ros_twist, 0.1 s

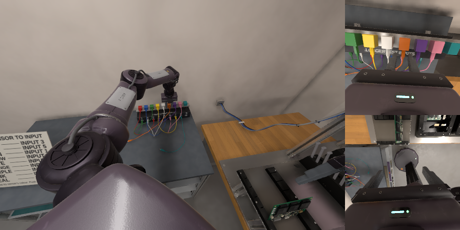R 294 -132 1300, 0 0 -100, -56 -83 0, 110. L 596 524 953, 8 10 -99, 78 -62 0, 30. Base. Head 42 45. Camera 117 56 1533, 52 47 -71, 67 -74 0

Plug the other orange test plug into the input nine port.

right_twist: {linear: {x: -0.006, y: 0.003, z: 0.001}, angular: {x: 0.00, y: 0.00, z: 0.00}}
right_gripper: {position: 0.110}
left_twist: {linear: {x: 0.000, y: 0.006, z: 0.071}, angular: {x: 0.42, y: -0.27, z: 0.20}}
left_gripper: {position: 0.030}
cmd_vel: {linear: {x: 0.000, y: 0.000}, angular: {z: 0.00}}
head: {pan: 0.00, tilt: 0.00}
